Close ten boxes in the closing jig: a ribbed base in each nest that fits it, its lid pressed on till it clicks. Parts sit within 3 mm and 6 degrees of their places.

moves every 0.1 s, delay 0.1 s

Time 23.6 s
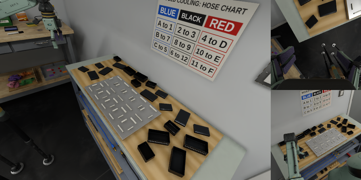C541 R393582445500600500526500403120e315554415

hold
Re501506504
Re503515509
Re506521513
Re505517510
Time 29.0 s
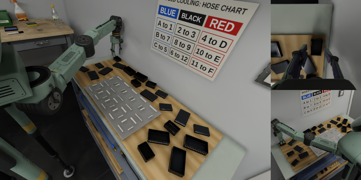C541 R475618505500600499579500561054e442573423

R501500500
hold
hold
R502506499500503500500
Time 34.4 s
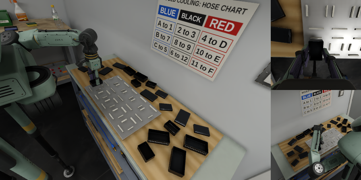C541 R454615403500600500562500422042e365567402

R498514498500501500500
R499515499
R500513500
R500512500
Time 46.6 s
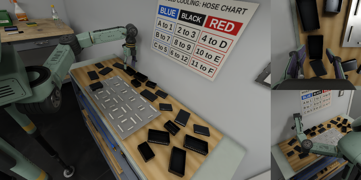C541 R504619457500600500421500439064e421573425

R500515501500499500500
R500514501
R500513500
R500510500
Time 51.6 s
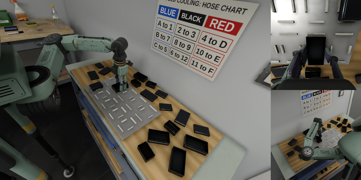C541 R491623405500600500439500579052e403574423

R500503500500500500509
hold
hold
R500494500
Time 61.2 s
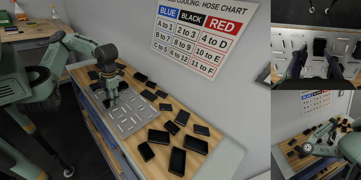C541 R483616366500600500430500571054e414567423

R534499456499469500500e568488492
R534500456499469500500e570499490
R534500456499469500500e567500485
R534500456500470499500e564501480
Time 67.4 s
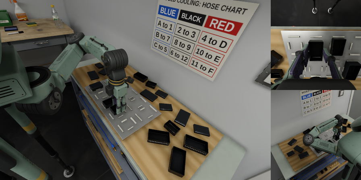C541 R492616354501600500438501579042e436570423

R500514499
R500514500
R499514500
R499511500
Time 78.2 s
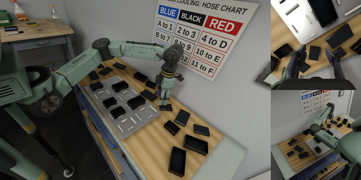C541 R550615371499600499492500600061e471571410

R515508500501506498500
R505505500
R500503501
hold
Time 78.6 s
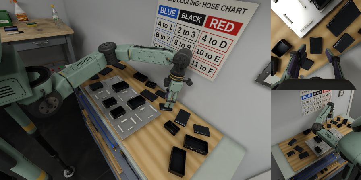C541 R559618371500600500505500600061e477573406

R500501500500500500500
hold
hold
hold
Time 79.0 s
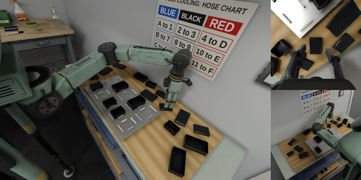C541 R559619371500600500505500600061e477573406

R500506499
R500512499
R500517499
R500519500
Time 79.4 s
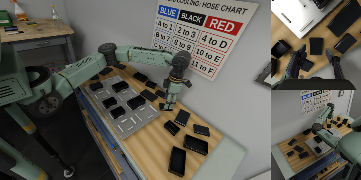C541 R559621371500600500505500600061e477575406

R499517500
R500512500e498504502
Re498499501
hold
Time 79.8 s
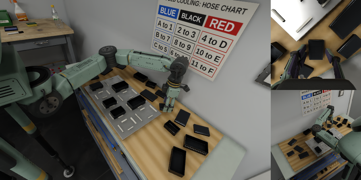C541 R558628371500600500505500600061e477578407

R500500500
hold
R500500500500500500477
hold
hold
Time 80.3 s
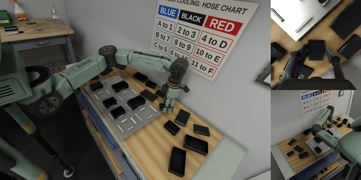C541 R558629371500600500505500600059e477578407

hold
hold
hold
hold
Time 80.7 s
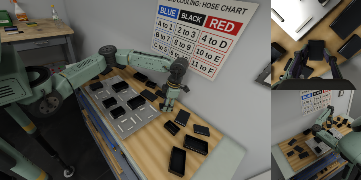C541 R558629371500600500505500600047e477578407

hold
hold
hold
R500490500
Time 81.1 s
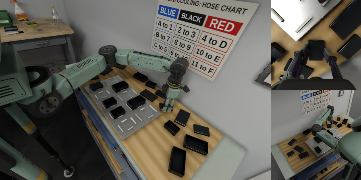C541 R558629371500600500505500600047e477578407

R498479499500499500500
R489469497500495500500
R478467494500490500500e485481506
R465475491500486500500e477483511
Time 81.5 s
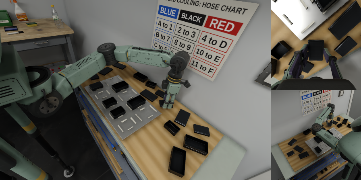C541 R555619370501600500500500600047e476575407

R456487488499485501500e471490515
R451496486499485501500e468494516
R449499486499485501500e468496515
R449501486499484502500e467496514
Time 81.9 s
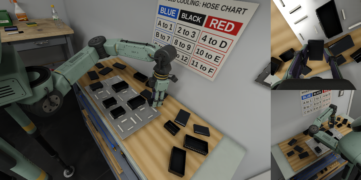C541 R537614365501600500478500598047e464569414

R450501486499484502500e469494511
R450500486499485501500e468494509
R451500486499485501500e468494508
R450501486500485501500e468492506
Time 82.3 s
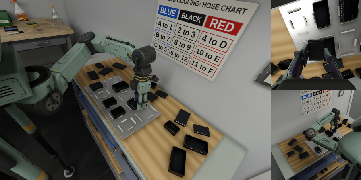C541 R515614360501600500457501590047e450567419

R451501486500485501500e469493505
R457504488499488501500e472497504
R464506490499492502500e477499504
R479506494499496502500
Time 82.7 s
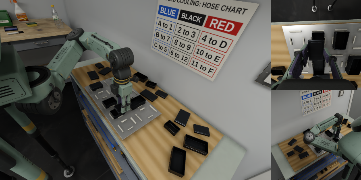C541 R496615355501600500440501580047e437564422

R491505497
R499504499
hold
R500501500
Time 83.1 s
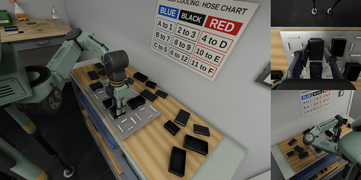C541 R492617354500600500439500579047e434565422

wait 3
R500503500500500499500
R500506500
R499509500
R499510500
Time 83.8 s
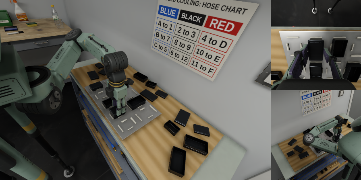C541 R492618354500600500439501579047e433566422

R500510500
R500510500
R500509499
R500509500
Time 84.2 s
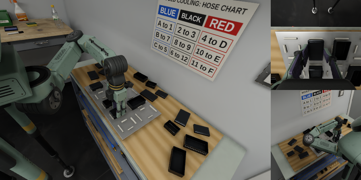C541 R492622354501600500439501579047e434567423

R500506500
R500502500e498498499
hold
hold
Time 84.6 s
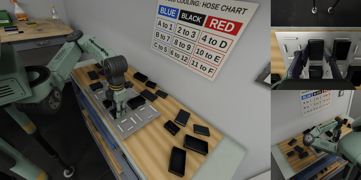C541 R492622354500600500439500579047e434567423

hold
R500502500500500500514
R500502500500500500509
hold
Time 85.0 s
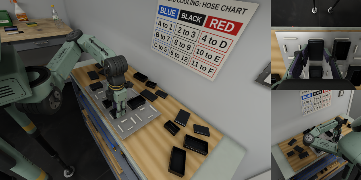C541 R492622354500600500439500579049e433567423

hold
hold
hold
R501494500
R503484499500499500500
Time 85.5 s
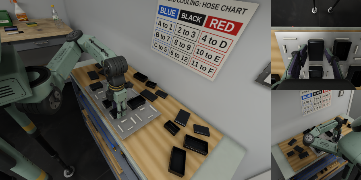C541 R492622354500600500439500579056e433567423

R513480497500491500500
R529484493500478500500e523476489
R542490490500469500500e537482487
R546496489500467500500e543493487
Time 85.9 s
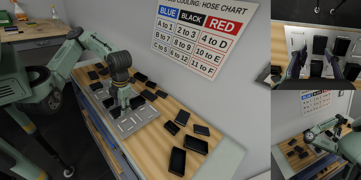C541 R498615352501600500427501569056e438561420

R547499489499467500500e542496486
R548500489499466500500e543503486
R547500489500466499500e541503484
R548501489500466499500e538499481
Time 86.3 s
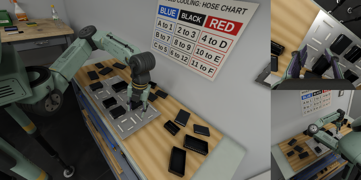C541 R517614347500600499404500527056e456559414

R548500489500466499500e539505480
R547500489500466500500e538507479
R547501489500466500500e534501476
R547501489500466499500e531496473
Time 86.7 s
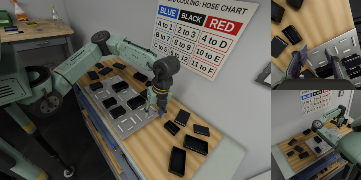C541 R537614342499600499403499477056e473561405

R543504490500471499500e527498475
R539509491500477499500
R527511494500486499500
R514509497
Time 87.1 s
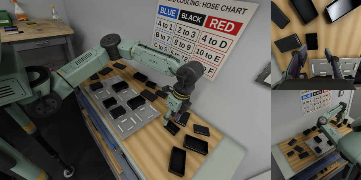C541 R555616337499600499421499439056e485560394

R504505500
R500503500501500499500
hold
hold
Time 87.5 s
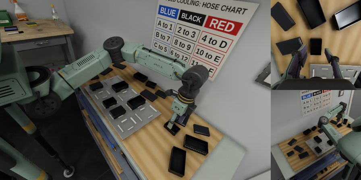C541 R559618336500600500424500435056e487562392

hold
R500506500499501500500
R500512500
R501515500500501500500
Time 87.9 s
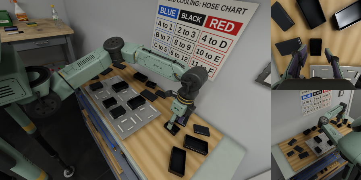C541 R559620336500600499424500435056e487562392

R501515500
R500512500
R500509500
R500505500
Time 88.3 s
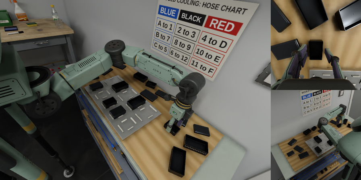C541 R559626336500600500423500436056e488566393

Re499497500
hold
hold
R500500500500500500477
